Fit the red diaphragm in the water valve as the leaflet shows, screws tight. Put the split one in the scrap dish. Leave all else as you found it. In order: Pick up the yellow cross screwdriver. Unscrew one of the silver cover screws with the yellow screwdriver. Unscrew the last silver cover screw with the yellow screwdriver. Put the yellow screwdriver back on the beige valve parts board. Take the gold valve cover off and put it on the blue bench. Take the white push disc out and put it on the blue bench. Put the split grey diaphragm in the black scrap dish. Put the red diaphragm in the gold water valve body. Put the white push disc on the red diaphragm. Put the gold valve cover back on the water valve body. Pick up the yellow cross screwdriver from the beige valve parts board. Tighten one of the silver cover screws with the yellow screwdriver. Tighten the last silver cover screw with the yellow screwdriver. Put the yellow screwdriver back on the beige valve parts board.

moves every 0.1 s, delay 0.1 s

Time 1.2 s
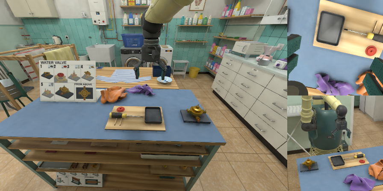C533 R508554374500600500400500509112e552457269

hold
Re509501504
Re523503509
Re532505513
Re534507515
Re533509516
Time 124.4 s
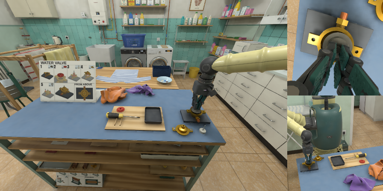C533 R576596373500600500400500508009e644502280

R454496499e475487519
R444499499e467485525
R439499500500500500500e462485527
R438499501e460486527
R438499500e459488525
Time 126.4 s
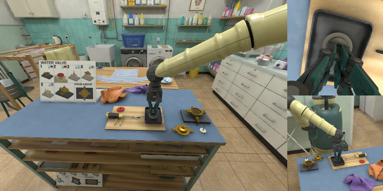C533 R514607371500600500400500508009e599490309

R500503500e501502501
hold
hold
R500499500500500500523
hold
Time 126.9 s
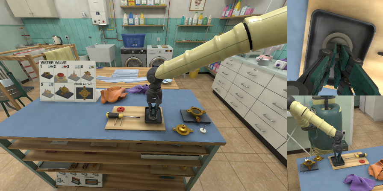C533 R514608371500600500400500508009e599490310

hold
hold
hold
R500496500
R500492500
R499487499
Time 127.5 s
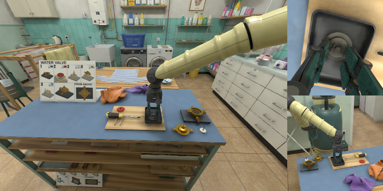C533 R514608371500600500400500508032e599490310

R497483500
R489480503e495495498
R479481506e486496504
R463489513e471500514
R450497518e458504522
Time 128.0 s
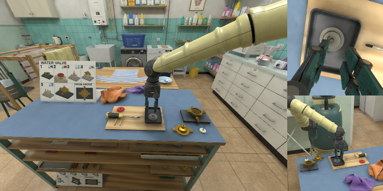C533 R510599372500600500400500508032e597488309

R443502520e451507525
R442502519e450508524
R442501518e450510522
R444501518e452512519
R451500516e458512515
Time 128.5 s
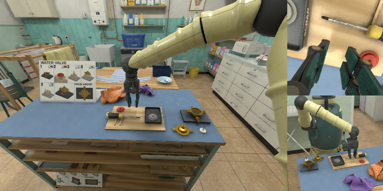C533 R481599382501600499400501508032e572492321

R461500513e467510512
R474501510e477508508
R484504506e486506506
R493504503e494503503
R498501501e499500501
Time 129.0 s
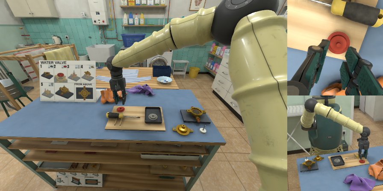C533 R463599388501600499400501508032e556497327

Re501500500
hold
hold
hold
R500506500
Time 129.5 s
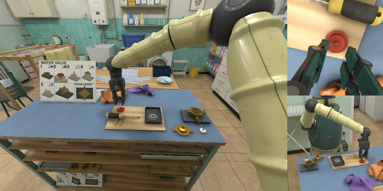C533 R462600389500600500400500508032e555497328

R500513501
R500518501
R500519500
R501516500e499507505
R501511501e501506504
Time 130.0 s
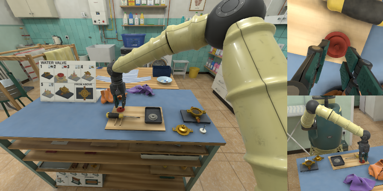C533 R462608389500600500400500508032e554499329

R501505501e501503502
R500501500
hold
hold
R500501500500500500468
R499500499
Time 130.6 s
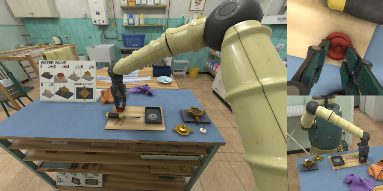C533 R462610389500600500400500508032e554501330

R499495499
R500489500
R500483500
R501478500e505493494
R506472499e510490492
